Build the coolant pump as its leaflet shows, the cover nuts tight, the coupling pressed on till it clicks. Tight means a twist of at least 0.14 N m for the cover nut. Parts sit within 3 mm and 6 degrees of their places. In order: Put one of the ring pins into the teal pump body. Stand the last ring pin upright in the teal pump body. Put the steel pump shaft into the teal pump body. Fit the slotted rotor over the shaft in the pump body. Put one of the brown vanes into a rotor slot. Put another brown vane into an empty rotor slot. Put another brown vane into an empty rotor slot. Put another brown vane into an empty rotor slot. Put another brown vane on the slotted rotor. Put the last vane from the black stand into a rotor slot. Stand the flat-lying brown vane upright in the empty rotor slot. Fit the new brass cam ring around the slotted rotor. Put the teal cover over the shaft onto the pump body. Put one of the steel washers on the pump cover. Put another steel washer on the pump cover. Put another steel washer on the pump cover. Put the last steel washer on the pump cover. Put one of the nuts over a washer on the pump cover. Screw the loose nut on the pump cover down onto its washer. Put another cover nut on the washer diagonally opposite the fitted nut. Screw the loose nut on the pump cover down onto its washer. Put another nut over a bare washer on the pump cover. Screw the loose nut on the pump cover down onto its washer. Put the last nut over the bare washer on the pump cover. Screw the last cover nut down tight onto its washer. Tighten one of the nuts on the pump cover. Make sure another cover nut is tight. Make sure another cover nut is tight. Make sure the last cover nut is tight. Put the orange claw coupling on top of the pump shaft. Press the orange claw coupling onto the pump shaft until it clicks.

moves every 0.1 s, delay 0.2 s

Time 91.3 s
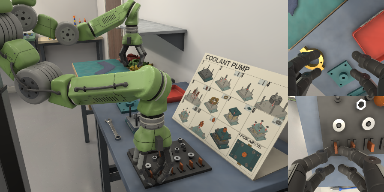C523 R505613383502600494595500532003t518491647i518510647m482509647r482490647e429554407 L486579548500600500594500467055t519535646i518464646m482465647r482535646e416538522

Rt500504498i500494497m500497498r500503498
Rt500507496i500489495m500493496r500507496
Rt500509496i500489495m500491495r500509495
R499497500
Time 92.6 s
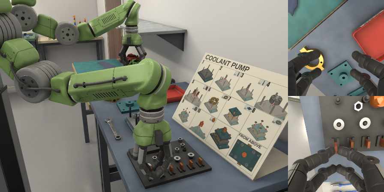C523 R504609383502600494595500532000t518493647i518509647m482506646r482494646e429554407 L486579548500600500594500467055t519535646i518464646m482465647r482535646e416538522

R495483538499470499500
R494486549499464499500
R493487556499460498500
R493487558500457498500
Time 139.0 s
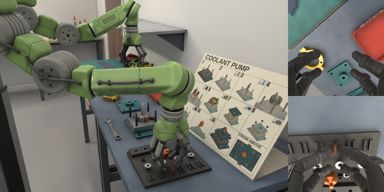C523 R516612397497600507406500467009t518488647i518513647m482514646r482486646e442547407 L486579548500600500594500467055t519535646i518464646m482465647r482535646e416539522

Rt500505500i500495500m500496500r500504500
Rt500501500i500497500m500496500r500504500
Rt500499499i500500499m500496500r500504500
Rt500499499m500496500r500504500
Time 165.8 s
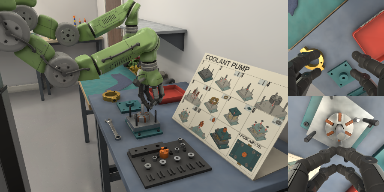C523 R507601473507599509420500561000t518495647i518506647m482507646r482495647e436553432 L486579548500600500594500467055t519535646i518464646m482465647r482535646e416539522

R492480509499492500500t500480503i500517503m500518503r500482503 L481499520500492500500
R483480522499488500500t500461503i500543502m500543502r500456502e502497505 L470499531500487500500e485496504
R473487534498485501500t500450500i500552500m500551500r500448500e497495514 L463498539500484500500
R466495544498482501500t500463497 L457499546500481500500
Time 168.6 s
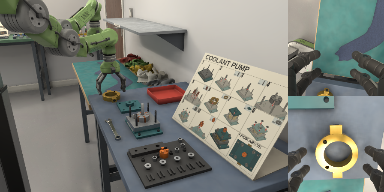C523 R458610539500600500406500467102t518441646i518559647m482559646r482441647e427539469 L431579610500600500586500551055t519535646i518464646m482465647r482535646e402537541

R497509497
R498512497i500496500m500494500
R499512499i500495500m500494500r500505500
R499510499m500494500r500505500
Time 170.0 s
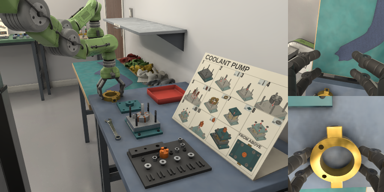C523 R458617539500600500406500467079t518452646i518547647m482547646r482452647e427539469 L431579610500600500586500551055t519535646i518464646m482465647r482535646e402537541

R500494499
R500490499
R500486499
R499484499
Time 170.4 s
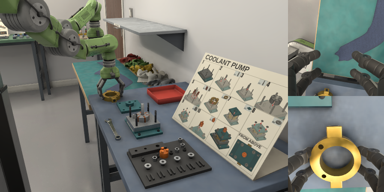C523 R458616539500600500406500467075t519454646i518545647m482545646r482454646e427539469 L431579610500600500586500551055t519535646i518464646m482465647r482535646e402537541

R498483499
R498487499 L498499498
R499492500
hold
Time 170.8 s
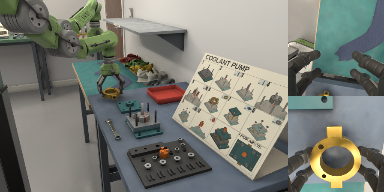C523 R458611539500600501406500467075t519454646i518545647m482545646r482454646e427540468 L431579610500600500586500551055t519535646i518464646m482465647r482535646e402537541

hold
R505489489500492500500
R511481477500484500500
R518479463500478500500
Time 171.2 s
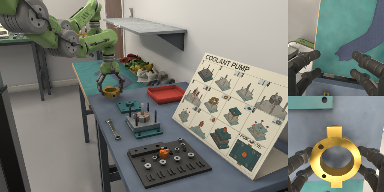C523 R458611539500600500406500466075t519454646i518545647m482545646r482454646e427540467 L431579610500600500586500551055t519535646i518464646m482465647r482535646e402537541

R523481452500473500500
R527481445500469500500
R529480442500467500500
R530480441499466500500
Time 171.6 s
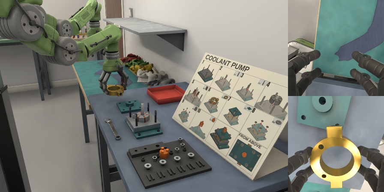C523 R466603523500600501423500436075t519454646i518545647m482545646r482454646e427547454 L431579610500600500586500551055t519535646i518464646m482465647r482535646e402537541

R530480442499466500500
R529480442499466500500
R529480441499466500500
R529481441499467500500
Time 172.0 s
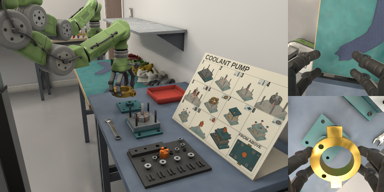C523 R479596499499600501461501408075t519454646i518545647m482545646r482454646e428548441 L431579610500600500586500551055t519535646i518464646m482465647r482535646e402537541

R530481442499467500500
R528485445499469500500
R525491450499472500500
R516508465499479500500
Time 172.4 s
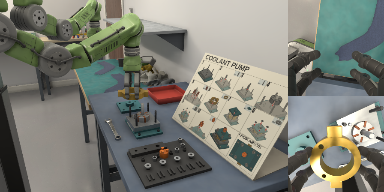C523 R491589476499600501508501400075t520454646i518545647m482545646r482454646e430544432 L431579610500600500586500551055t519535646i518464646m482465647r482535646e402537541

R508524482499487499500
R502532493499494499500
R500529497i501452485m501452485r501549486
R499516499
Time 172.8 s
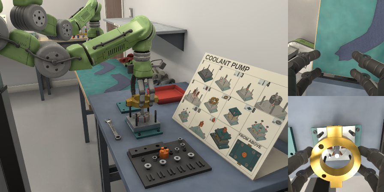C523 R498595464499600500534500406075t520454646i518545647m482545646r482454646e430546429 L431579610500600500586500551055t519535646i518464646m482465647r482535646e402537541

hold
Ri501452485m501452485r501549486
Ri501452485m501452485r501549486
Ri501452485m501452485r501549486
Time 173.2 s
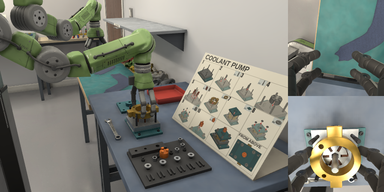C523 R498602464500600499534499406075t520454646i518545647m482545646r482454646e430548428 L431579610500600500586500551055t519535646i518464646m482465647r482535646e402537541

R499498499i501452485m501452485r501549486
R499498500i502452485m502452485r502549486
R498499501i502452486m502452485r502549486
R498500501i502452486m502452485r502549486
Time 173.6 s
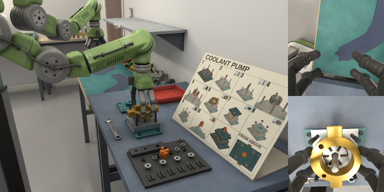C523 R498602464500600499534499406075t520454646i518545647m482545646r482454646e430548428 L431579610500600500586500551055t519535646i518464646m482465647r482535646e402537541

R498502500i502452485m502452485r502549486
R499501499i502452485m502452485r502549486
R499499497i502452485m502452485r502549486
R500498497i502452486m502452485r502549486
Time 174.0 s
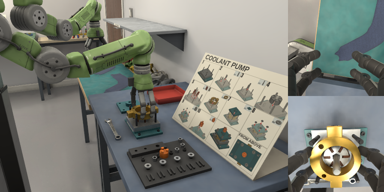C523 R498603464500600499534499406075t520454646i518545647m482545646r482454646e430548428 L431579610500600500586500551055t519535646i518464646m482465647r482535646e402537541

R500500498i502452486m502452485r502549486
R499502499i502452485m502452485r502549486
R499504499i502452485m502452485r502549486
R499504499i502452485m502452485r502549486
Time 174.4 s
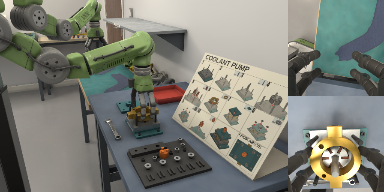C523 R498605464500600499534499406075t520454646i518545647m482545646r482454646e430549428 L431579610500600500586500551055t519535646i518464646m482465647r482535646e402537541

R499505499i502452486m502452485r502549486
R499503499i502452486m502452485r502549486
Ri502452485m502452485r502549486
R499498499i502452485m502452485r502549486
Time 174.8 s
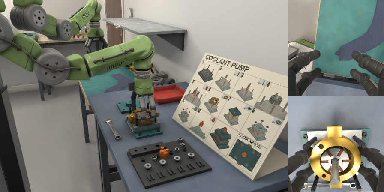C523 R498608464500600499534499406075t520454646i518545647m482545646r482454646e429549428 L431579610500600500586500551055t519535646i518464646m482465647r482535646e402537541

Rt498533494i502452485m502452485r502549486
Ri502452486m502452485r502549486
Ri503452486m502452485r503549486
R499499499t499525496i502462491m502462491r502538492
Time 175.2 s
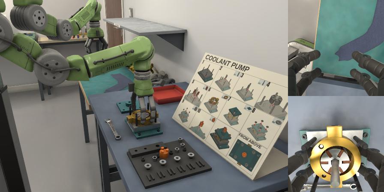C523 R498608464500600499534499406075t519454646i518545647m482545646r482454646e429549428 L431579610500600500586500551055t519535646i518464646m482465647r482535646e402537541

Rt500509499i501487499m501487499r501514499
R499499499t500499500i500501500m500501500r500499500
Rt500499500i500501500m500501500r500499500
Rt500498500i500501500m500501500r500499500
Rt500498500i500501500m500501500r500498500
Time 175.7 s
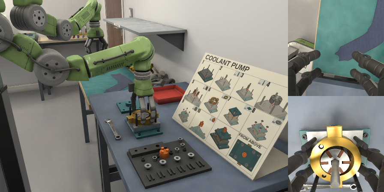C523 R498608464500600499534499406079t519452646i518547647m482547646r482452646e429549428 L431579610500600500586500551055t519535646i518464646m482465647r482535646e402537541

Rt500495500i500505500m500505500r500495500
Rt499490500i500512500m500512500r500488500
R499498498t499486500i500516500m500517500r500485500
R499488498t499487501i500517500m500518500r500484500
R499475499t500491501m500511500r500490500
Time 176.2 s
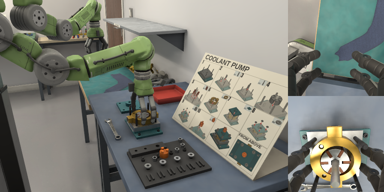C523 R498608464500600499534499406100t519442646i518558647m482558647r482441647e429549428 L431579610500600500586500551055t519535646i518464646m482465647r482535646e402537541

R498461501t500493500
R496456506
R490466526t500499500
R484484546500501501500
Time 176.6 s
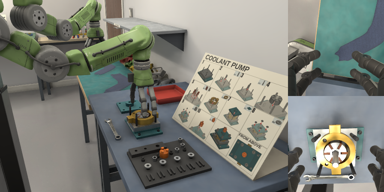C523 R497594465501600500534500406122t519431647i518569647m482569647r482431647e430545429 L431579610500600500586500551055t519535646i518464646m482465647r482535646e402537541

R480500558t500501500
R479510560500501501500
R479517559501501500500
R480522555
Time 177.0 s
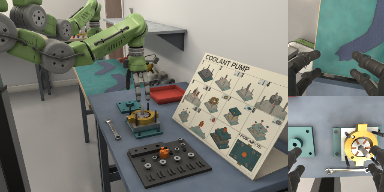C523 R490592486500600499533499406122t519431647i518569647m482569647r482431647e432543439 L431579610500600500586500551055t519535646i518464646m482465647r482535646e402537541

R482530547501501500500
R486536537
R491538522502501500500
R496533509
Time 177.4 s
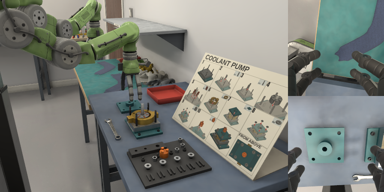C523 R484604507499600498532498405122t519431647i518569647m482569647r482431647e433544449 L431579610500600500586500551055t519535646i518464646m482465647r482535646e402537541

R498521501502501499500
hold
hold
hold
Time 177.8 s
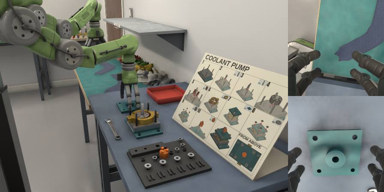C523 R483613510500600499531499405122t519431647i518569647m482569647r482431647e433545451 L431579610500600500586500551055t519535646i518464646m482465647r482535646e402537541

R499505499t500503500i500498500m500498500r500503500
R500510499t500505500i500496500m500495500r500505500
R500512499i500496500
R500509499t500503500i500496500m500496500r500505500
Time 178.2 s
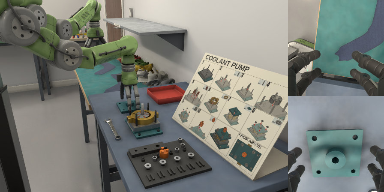C523 R482615510500600500531500405117t519434647i518567647m482567647r482434647e433546451 L431579610500600500586500551055t519535646i518464646m482465647r482535646e402537541

Rt500502500i500496500m500496500r500505500
Rt500502500i500496500m500496500
Rt500502500i500496500m500496500r500505500
Rt500503500i500496500m500496500r500505500
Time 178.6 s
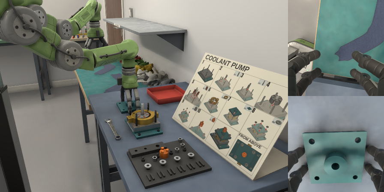C523 R483618510500600500531500405108t519438647i518562647m482561647r482439647e433546451 L431579610500600500586500551055t519535646i518464646m482465647r482535646e402537541

R499500499t500503500i500496500m500496500r500499500
Rt500503500i500496500m500496500r500499500
Rt500503500i500501500m500501500
Rt500511501i500483501m500482501r500520501
Rt500525500i500463498m500462498r500540498
Rt500536497i500446491m500446491r500554491
R499497498
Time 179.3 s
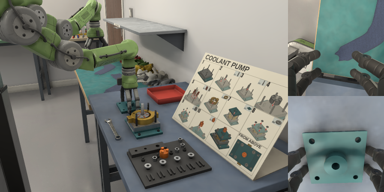C523 R483618510500600500531500405099t519442647i518557647m482557647r482443647e433546451 L431579610500600500586500551055t519535646i518464646m482465647r482535646e402537541

R499494499t500535498
R500491499r500552492
R500488500
R499486499
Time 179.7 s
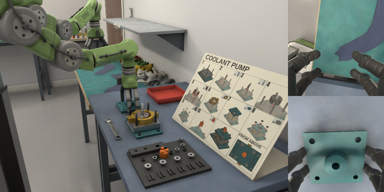C523 R483617509500600500531500405097t519443647i518556647m482556647r482443647e433546450 L431579610500600500586500551055t519535646i518464646m482465647r482535646e402537541

R499485499
R499489499
hold
hold
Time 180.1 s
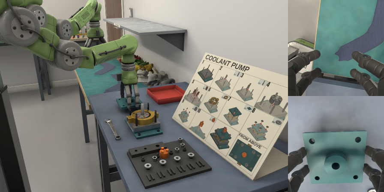C523 R483612510500600500531500405097t519443647i518556647m482556647r482443647e433545450 L431579610500600500586500551055t519535646i518464646m482465647r482535646e402537541

hold
R501486495
R502473489
R507465478
R510466465500499500500
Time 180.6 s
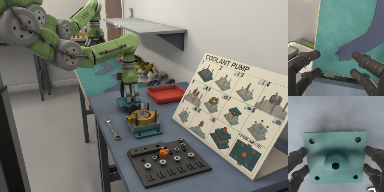C523 R483609509500600500531500405097t519443647i518556647m482556647r482443647e433545449 L431579610500600500586500551055t519535646i518464646m482465647r482535646e402537541

R514469454
R517472447500499500500
R518476443499499500500
R518479443499499500500
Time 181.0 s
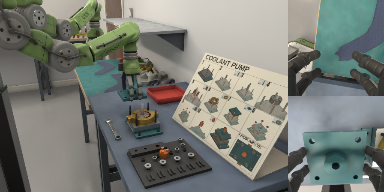C523 R488596494500600501532501405097t519443647i518556647m482556647r482443647e431545439 L431579610500600500586500551055t519535646i518464646m482465647r482535646e402537541

R517484447
R515488453499499500500
R511500465
R507509477
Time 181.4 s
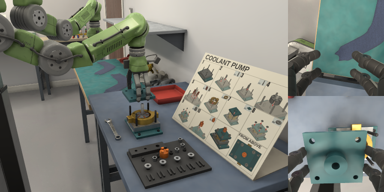C523 R495589472501600501533501406097t519443647i518556647m482556647r482443647e431543431 L431579610500600500586500551055t519535646i518464646m482465647r482535646e402537541

R502509488
hold
R499499499
hold
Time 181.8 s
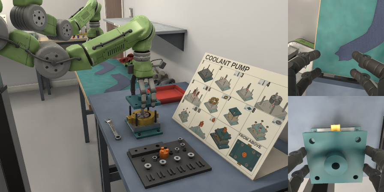C523 R498591464500600500534500406097t519443647i518556647m482556647r482443647e430544429 L431579610500600500586500551055t519535646i518464646m482465647r482535646e402537541

hold
R499500498
R499502499
R499503499
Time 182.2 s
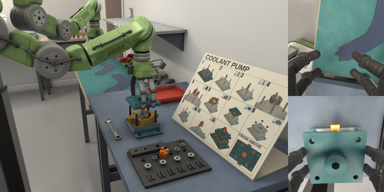C523 R498591464500600500534500406097t519443647i518556647m482556647r482443647e430545429 L431579610500600500586500551055t519535646i518464646m482465647r482535646e402537541

R499503499
R499504499
R499504499
R499502499
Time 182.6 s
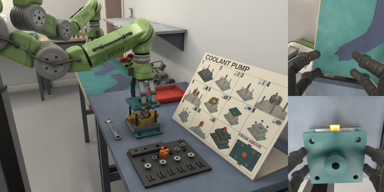C523 R498593464500600500534500406097t519443647i518556647m482556647r482443647e430545429 L431579610500600500586500551055t519535646i518464646m482465647r482535646e402537541

hold
R499499499
hold
hold
hold
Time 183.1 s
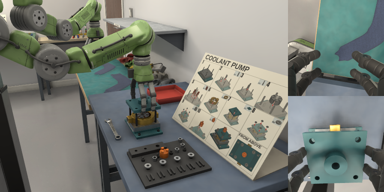C523 R498595464500600500534500406097t519443647i518556647m482556647r482443647e430546428 L431579610500600500586500551055t519535646i518464646m482465647r482535646e402537541

R499501499
R499504499
R499504499
R499503499
R499502499
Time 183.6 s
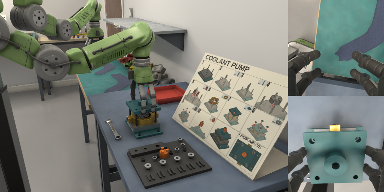C523 R498597464500600500534500406097t519443647i518556647m482556647r482443647e430546428 L431579610500600500586500551055t519535646i518464646m482465647r482535646e402537541

R499503498
R499504499
R499506499
R499507499
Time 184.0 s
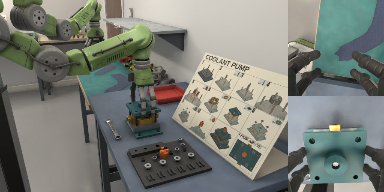C523 R498599464500600500534500406097t519443647i518556647m482556647r482443647e430547428 L431579610500600500586500551055t519535646i518464646m482465647r482535646e402537541

R499508499
R499507499
R499505499
R500503499
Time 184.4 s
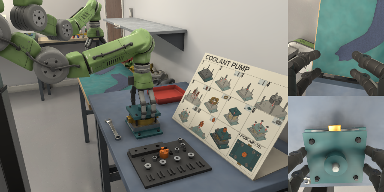C523 R498602464500600500534500406097t519443647i518556647m482556647r482443647e429548428 L431579610500600500586500551055t519535646i518464646m482465647r482535646e402537541

R500501499
hold
hold
R499500499t500518501i500473500m500473500r500527500
R499501499t500501500i500500501m500500501r500500501
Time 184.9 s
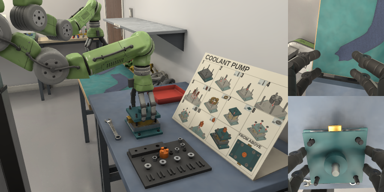C523 R498604464500600500534500406098t518442647i518556647m482557647r482443647e429549428 L431579610500600500586500551055t519535646i518464646m482465647r482535646e402537541

Rt500499500i500501500m500501500r500499500
Rt500499500i500501500m500501500r500499500
Rt500498500i500501500m500501500r500499500
Rt500498500i500502500m500502500r500498500
Rt500491500i500509500m500508500r500491500
R499497498t500493500i500508500r500493500
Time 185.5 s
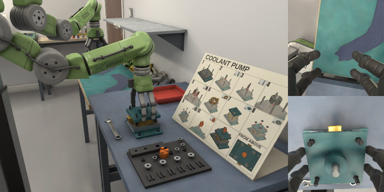C523 R498604464500600500534500406104t518439647i518560647m482560647r482440647e429549428 L431579610500600500586500551055t519535646i518464646m482465647r482535646e402537541

R499484498t500496500i500504500m500504500r500496500
R499473499
R499478500t500501500
R499491499
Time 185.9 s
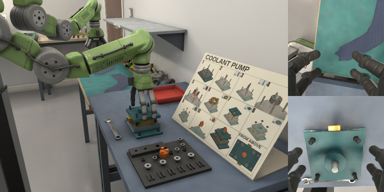C523 R498599464501600500534500406117t518433647i518566647m482566647r482433647e429547428 L431579610500600500586500551055t519535646i518464646m482465647r482535646e402537541

hold
hold
R500490495499504502500t500503500i500499500m500498500r500502500
R500481488499509503500t500508500i500493500m500492500r500508500
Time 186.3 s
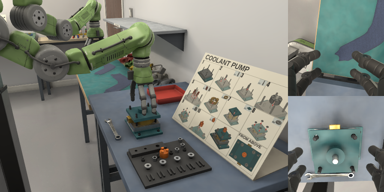C523 R498596464501600500534500406116t518434647i518566647m482566647r482434647e430546428 L431579610500600500586500551055t519535646i518464646m482465647r482535646e402537541

R500480473499515505500t500511500i500489500m500489500r500511500
R500488457499519507500t500510500i500490500m500489500r500511500
R501498445499522508500t500507500i500490500m500489500r500511500
R501507438499525509500t500505500i500489500m500489500r500511500
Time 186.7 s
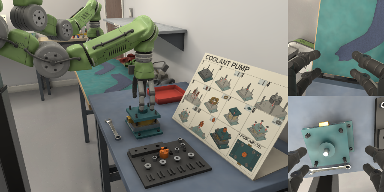C523 R498590454494600499515500401096t518444647i518556647m482556647r482444647e431543426 L431579610500600500586500551055t519535646i518464646m482465647r482535646e402537541

R501512436500526509500t500504500i500489500m500489500r500511500
R501514436501526509500t500506500i500489500m500489500r500511500
R501516436501526509500t500507500i500489500m500488500r500512500
R501517437502525508500t500508500i500489500m500488500r500512500
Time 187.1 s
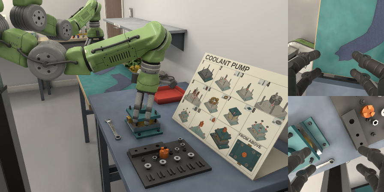C523 R498594428482598505479501402078t518450647i518544647m482543647r482456647e433542418 L431579610500600500586500551055t519535646i518464646m482465647r482535646e402537541

R500521442502524508500t500509500i500488500m500488500r500512500e513499477 Le500501500
R499524449503523507500t500508500i500488500m500488500r500512500
R499527464502518505500t500511500i500494500m500495500r500505500
R500527479502513503500t500512500i500494500m500495500r500506500
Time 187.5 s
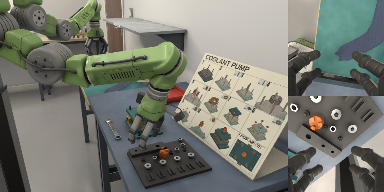C523 R498602405474595517446500416055t518461647i518531647m482530647r482470647e439542408 L431579610500600500586500551055t519535646i518464646m482465647r482535646e402537541

R500517491501507501500t500512500
R499506497t500506499i500486497m500487497r500514497
Rt500502500i500498500m500499500r500501500
Rt500502500
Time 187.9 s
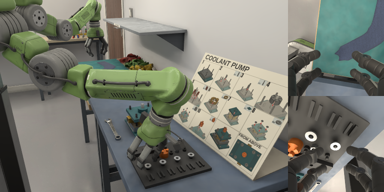C523 R499610399473594523436500423035t518474647i518524647m482524647r482477647e441545405 L431579609500600500586500551055t519535646i518464646m482465647r482535646e402537541

Ri500505501
hold
R499502500
R499506500
